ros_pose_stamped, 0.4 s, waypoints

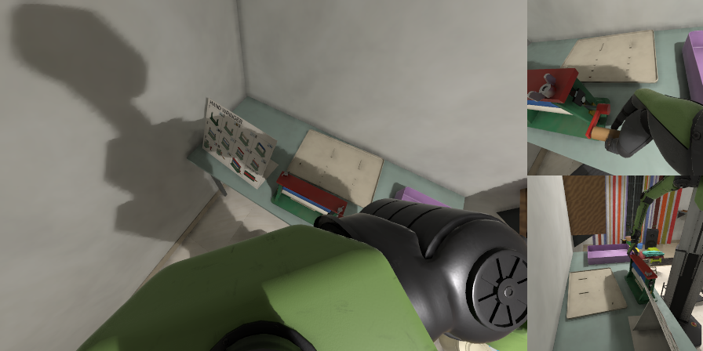R 112 -386 112, 24 67 -70, 60 -67 -43, 8, tips 16 30 124, 16 61 125, 7 45 63, -10 43 56. Base. Camera 109 -19 870, 42 -13 -90, -29 -96 0
pose: {position: {x: 0.1117, y: -0.3862, z: 0.1124}, orientation: {x: -0.885, y: -0.258, z: -0.228, w: 0.312}}
gripper: {position: 0.0078}
thumb: {thumb_x: 0.0157, thumb_y: 0.0302, thumb_z: 0.1243}
index: {index_x: 0.0159, index_y: 0.0613, index_z: 0.1255}
middle: {middle_x: 0.0066, middle_y: 0.0449, middle_z: 0.0627}
ring: {ring_x: -0.0100, ring_y: 0.0434, ring_z: 0.0558}
base: {forward: 0.0000, left: 0.0000, turn_left: 0.000}

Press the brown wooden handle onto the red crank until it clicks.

pose: {position: {x: 0.1175, y: -0.3806, z: 0.1122}, orientation: {x: -0.885, y: -0.260, z: -0.232, w: 0.309}}
gripper: {position: 0.0000}
thumb: {thumb_x: 0.0173, thumb_y: 0.0422, thumb_z: 0.1208}
index: {index_x: 0.0172, index_y: 0.0492, index_z: 0.1213}
middle: {middle_x: 0.0065, middle_y: 0.0450, middle_z: 0.0627}
ring: {ring_x: -0.0100, ring_y: 0.0435, ring_z: 0.0558}
